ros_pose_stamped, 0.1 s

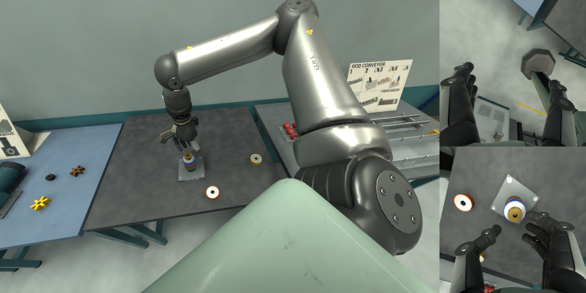R 485 -165 145, 0 0 -100, 98 17 0, 43, tips 0 -30 144, 23 31 146, 0 31 146, -23 24 146. L 344 444 354, 0 0 -100, 0 -100 0, 126, tips 0 76 145, 23 -74 147, 0 -74 147, -23 -74 147. Base. Head -36 50. Camera 116 -44 604, 52 -38 -77, -59 -81 0
right_pose: {position: {x: 0.4850, y: -0.1648, z: 0.1446}, orientation: {x: 0.643, y: 0.766, z: -0.001, w: 0.002}}
right_gripper: {position: 0.0425}
right_thumb: {thumb_x: 0.0000, thumb_y: -0.0295, thumb_z: 0.1441}
right_index: {index_x: 0.0230, index_y: 0.0307, index_z: 0.1463}
right_middle: {middle_x: 0.0000, middle_y: 0.0307, middle_z: 0.1462}
right_ring: {ring_x: -0.0230, ring_y: 0.0239, ring_z: 0.1457}
left_pose: {position: {x: 0.3437, y: 0.4441, z: 0.3536}, orientation: {x: 1.000, y: 0.000, z: -0.001, w: 0.001}}
left_gripper: {position: 0.1261}
left_thumb: {thumb_x: 0.0000, thumb_y: 0.0757, thumb_z: 0.1449}
left_index: {index_x: 0.0230, index_y: -0.0741, index_z: 0.1465}
left_middle: {middle_x: 0.0000, middle_y: -0.0741, middle_z: 0.1465}
left_ring: {ring_x: -0.0230, ring_y: -0.0741, ring_z: 0.1465}
base: {forward: 0.0000, left: 0.0000, turn_left: 0.000}
head: {pan: -0.630, tilt: 0.873}

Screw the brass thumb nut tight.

right_pose: {position: {x: 0.4767, y: -0.1867, z: 0.1760}, orientation: {x: 0.642, y: 0.767, z: -0.001, w: 0.001}}
right_gripper: {position: 0.0634}
right_thumb: {thumb_x: 0.0000, thumb_y: -0.0425, thumb_z: 0.1451}
right_index: {index_x: 0.0230, index_y: 0.0417, index_z: 0.1473}
right_middle: {middle_x: 0.0000, middle_y: 0.0417, middle_z: 0.1472}
right_ring: {ring_x: -0.0230, ring_y: 0.0399, ring_z: 0.1467}
left_pose: {position: {x: 0.3436, y: 0.4437, z: 0.3535}, orientation: {x: 1.000, y: 0.000, z: -0.001, w: 0.000}}
